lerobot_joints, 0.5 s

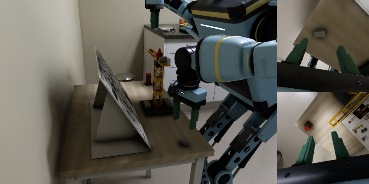R joints 154 52 -92 128 124 -96 115, 341 -200 341, 0 1 -100, 60 80 1, 36. L joints 123 58 -108 132 -98 78 96, 373 238 92, -1 0 -100, 36 -93 0, 62. Torso joints 391. Base. Camera 668 781 456, -23 -89 -40, -97 25 1
{"right_j1.pos": 154.3, "right_j2.pos": 51.7, "right_j3.pos": -92.2, "right_j4.pos": 128.1, "right_j5.pos": 124.1, "right_j6.pos": -95.8, "right_j7.pos": 114.9, "right_grip.pos": 33, "left_j1.pos": 122.7, "left_j2.pos": 58.0, "left_j3.pos": -108.3, "left_j4.pos": 132.4, "left_j5.pos": -97.6, "left_j6.pos": 77.8, "left_j7.pos": 96.2, "left_grip.pos": 56, "t1.pos": 391.2, "forward.pos": 0.0, "left.pos": 0.0, "turn_left.pos": 0.0}

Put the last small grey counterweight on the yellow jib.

{"right_j1.pos": 154.4, "right_j2.pos": 51.7, "right_j3.pos": -92.1, "right_j4.pos": 128.1, "right_j5.pos": 124.2, "right_j6.pos": -95.9, "right_j7.pos": 114.9, "right_grip.pos": 33, "left_j1.pos": 118.0, "left_j2.pos": 58.4, "left_j3.pos": -110.1, "left_j4.pos": 130.9, "left_j5.pos": -103.3, "left_j6.pos": 75.0, "left_j7.pos": 117.1, "left_grip.pos": 56, "t1.pos": 390.6, "forward.pos": 0.0, "left.pos": 0.0, "turn_left.pos": 0.0}
